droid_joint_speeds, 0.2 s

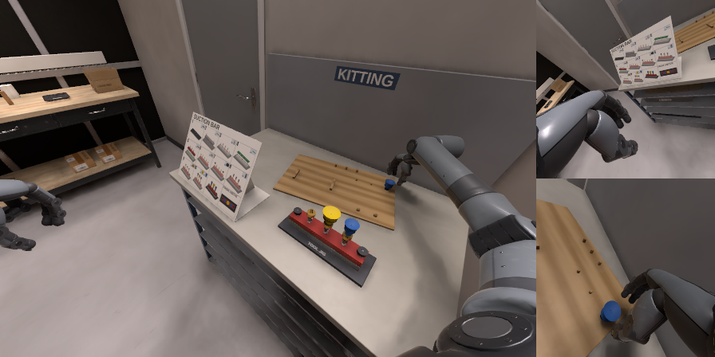R joints 26 70 -10 56 68 -56 -1, 576 -706 926, 0 0 -100, 94 -34 0, 50, tips 17 14 124, 27 80 125, 6 80 125, -13 40 67. L joints 75 126 -59 142 105 -51 25, 450 300 1129, 0 0 -100, -96 29 0, 32, tips 17 -22 124, 26 -71 124, 6 -71 124, -13 -40 67. Torso joints 645. Base. Head -17 38. Camera 133 -25 1412, 75 -23 -62, -29 -96 0

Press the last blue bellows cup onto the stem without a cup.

[0.01, 0.00, 0.00, -0.01, 0.00, 0.00, 0.00, 0.48, 0.000, 0.000, 0.000, 0.000, 0.000, 0.000, 0.000, 0.000, 0.000, 0.000, 0.000, 0.000, 0.00, 0.00, 0.00, 0.00, 0.00, 0.00, 0.00, 0.67, 0.000, 0.000, 0.000, 0.000, 0.000, 0.000, 0.000, 0.000, 0.000, 0.000, 0.000, 0.000, 0.000, 0.000, 0.000, 0.00, 0.00, 0.00]
